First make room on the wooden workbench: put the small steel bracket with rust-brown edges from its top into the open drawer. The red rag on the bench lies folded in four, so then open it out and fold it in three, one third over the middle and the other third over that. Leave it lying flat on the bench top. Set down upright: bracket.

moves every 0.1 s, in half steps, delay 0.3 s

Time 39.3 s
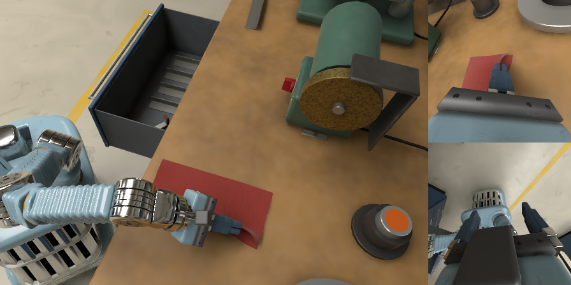C558 R341665255500600500411500455094e293647305 L523669303583556500470544415002e404670319

L513430555414500529500
L516402569443500519500
L521396583480500507500
L523410589512502495500
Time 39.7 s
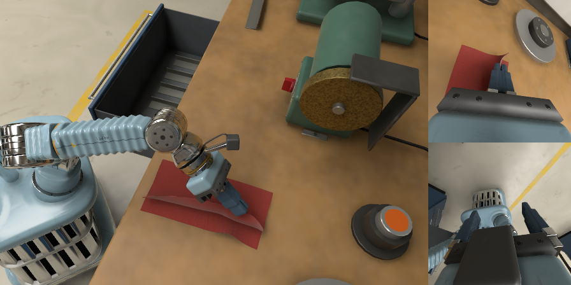C558 R341665256500600500410500455094e293647305 L526665310566560454468467411002e411653342

L523438589523500491500
L523462591519500491500
L521484591512500495500
L523498591
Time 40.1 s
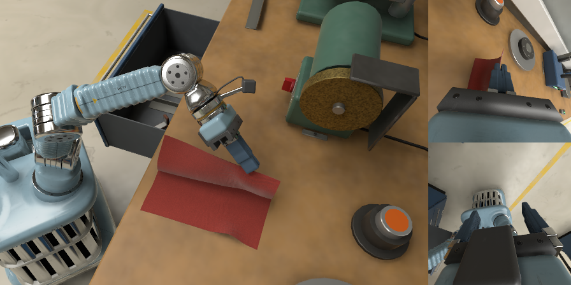C558 R341665256500600500411500455094e293647305 L531645328562555444470451418002e423650358

L523512589496500500500
L521524583488500503500
L519536579484500505500
L516546571482500507500
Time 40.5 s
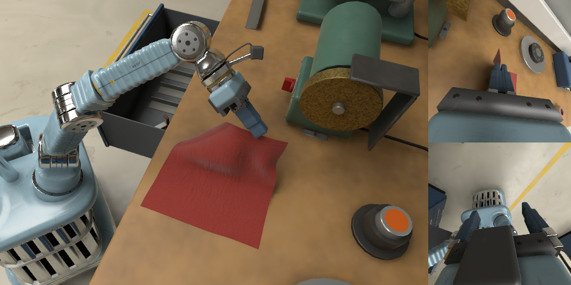C558 R341665256500600500411500455094e293647305 L535642344564558449469458415002e432652368

L514562561484500505500
L511576549490500503500
L506582536494498502500
L504576526496498502500
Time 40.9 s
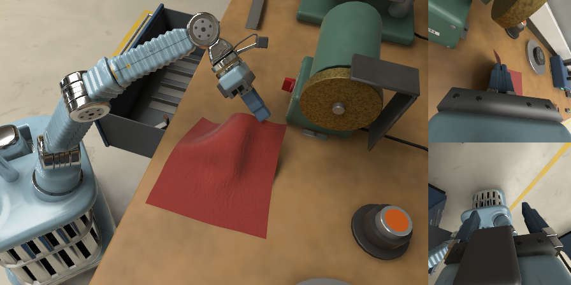C558 R341665256500600500410500455094e293647305 L540651362561553442471447420002e434652376

L501552516
L498522508
hold
hold
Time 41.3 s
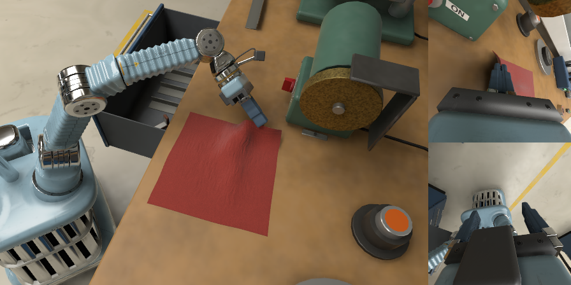C558 R341665256500600500411500455094e293647305 L542668369561551440472443423002e432651379

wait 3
L503500516506500500530
L508502528508500500532
L508500526508500498500
L503488512508500498527
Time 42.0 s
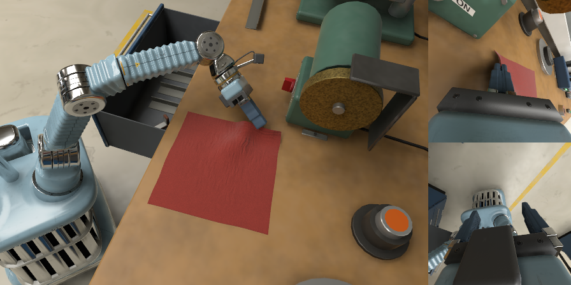C558 R341665256500600500411500455094e294647305 L542669369561551439472443423002e432651379

L501470514513498491500
L501460518523496487506
L494478504538494492500
L487506483552492499505
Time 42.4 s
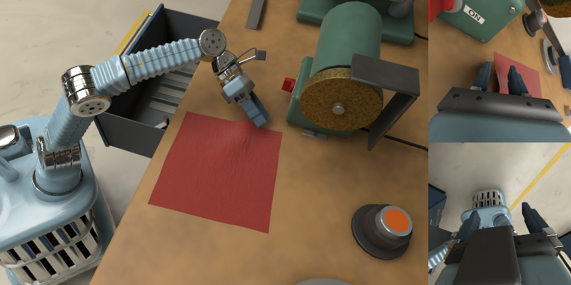C558 R341665256500600500411500455094e293647305 L544670373561553442471447420045e434652379

L482520469558490503500
L480518471556490505500
L485508485536492504500
hold
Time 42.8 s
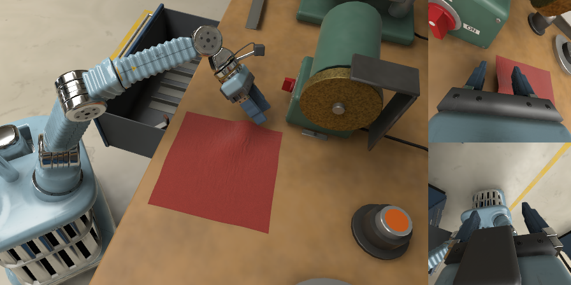C558 R341665256500600500410500455094e293647305 L543667374566562459472470409056e432651373

hold
L498498500500500500500
hold
L500502498
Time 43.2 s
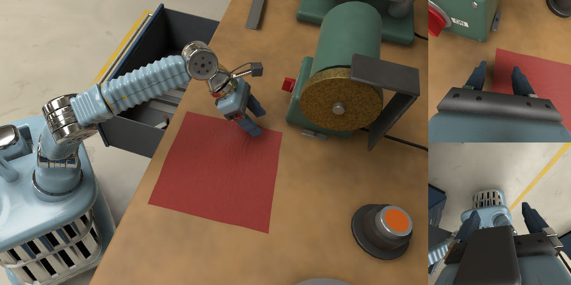C558 R341665256500600500411500455094e293647305 L541669370567572481477495403056e429653359

L506510496500502500500
L506516494
L502520494
L498516492
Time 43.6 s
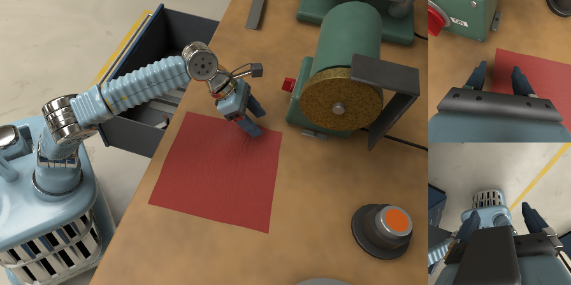C558 R341665256500600500410500455094e293647305 L541670370567572481477495403056e429653359

L495506486
L493498484
L493498480
L495496482
